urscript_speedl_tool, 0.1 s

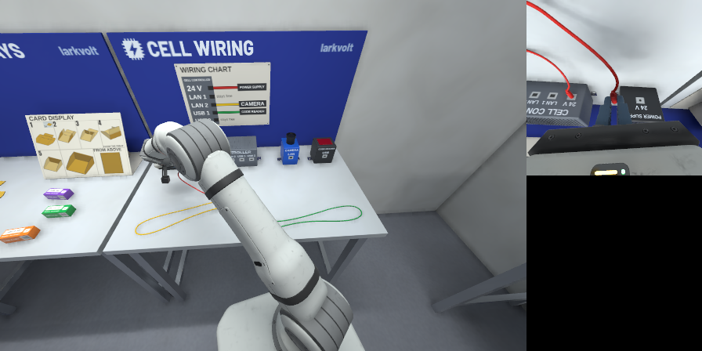R -378 551 662, -4 79 61, -98 9 -19, 10. Base. Head -16 43. Camera 654, 0 68 73, 100 0 0

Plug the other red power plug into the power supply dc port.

speedl(in_tool([-0.050, 0.101, 0.025, 0.10, -0.02, 0.33]), a=5)
rq_move(255)
set_base([0.000, 0.000, 0.00])
set_head([0.00, 0.00])
